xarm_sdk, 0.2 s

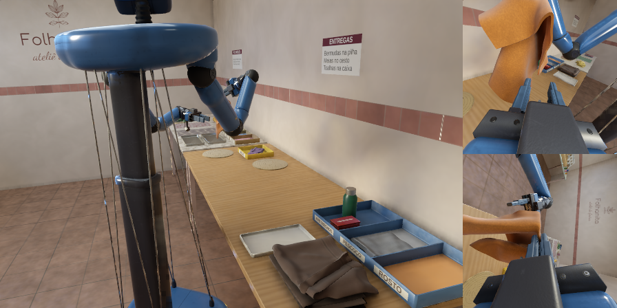R 598 -89 529, 21 87 -45, 11 44 89, 6. L 578 17 389, -29 -95 -12, -96 29 0, 36. Base. Camera -1156 -808 720, 90 35 -28, 35 -94 -4
right.set_servo_cartesian([597.6, -89.0, 529.4, 116.9, -0.1, 166.1])
right.set_gripper_position(58)
left.set_servo_cartesian([577.9, 16.6, 388.6, 178.5, -83.1, -105.7])
left.set_gripper_position(330)
base.move(0.0, 0.0, 0.0)

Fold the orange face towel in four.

right.set_servo_cartesian([597.8, -89.2, 529.3, 116.9, -0.1, 166.1])
right.set_gripper_position(67)
left.set_servo_cartesian([575.9, 10.5, 386.2, 180.6, -85.9, -108.3])
left.set_gripper_position(294)
base.move(0.1, 0.0, 0.0)
